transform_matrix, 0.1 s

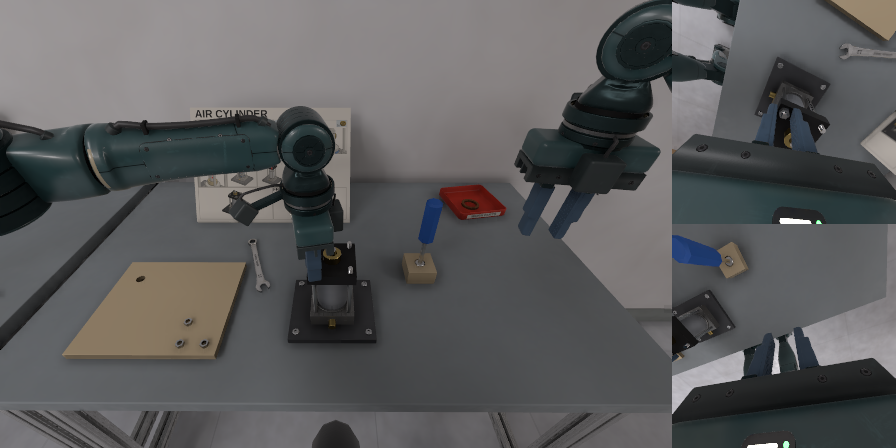R 420 -274 256, 0 0 -100, -17 -99 0, 28. L 440 36 158, 0 0 -100, 98 20 0, 20. Base. Head 0 38. Camera 116 0 497, 79 0 -62, 0 -100 0
right matrix: 0.985 -0.172 0.000 0.420 -0.172 -0.985 0.000 -0.274 0.000 0.000 -1.000 0.256; gripper: 0.028
left matrix: -0.204 0.979 0.001 0.440 0.979 0.204 -0.003 0.036 -0.003 0.000 -1.000 0.158; gripper: 0.020
base: 0.000 0.000 0.000
head: 0.000 0.663

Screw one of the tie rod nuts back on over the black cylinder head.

right matrix: 0.985 -0.172 0.000 0.419 -0.172 -0.985 0.001 -0.274 0.000 -0.001 -1.000 0.256
left matrix: -0.679 0.734 0.001 0.440 0.734 0.679 -0.002 0.036 -0.003 -0.001 -1.000 0.158
head: 0.002 0.661
